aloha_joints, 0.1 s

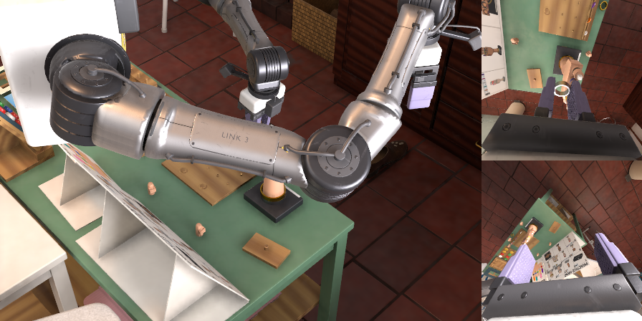R joints 75 21 -56 84 71 -115 54, 590 -122 560, 0 0 -100, 0 -100 0, 94. L joints 52 37 -85 117 59 -96 25, 359 142 280, -10 13 -99, 82 57 0, 22. Torso joints 621. Camera 157 -1083 1350, 9 71 -69, 99 -14 -2
[0.906, 0.641, -1.489, 2.040, 1.025, -1.673, 0.428, 0.24, 1.306, 0.369, -0.980, 1.460, 1.239, -2.015, 0.941, 1.00, 0.621]

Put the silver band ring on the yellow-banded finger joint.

[0.962, 0.541, -1.463, 1.890, 1.082, -1.708, 0.370, 0.00, 1.306, 0.369, -0.979, 1.461, 1.240, -2.015, 0.942, 1.00, 0.621]
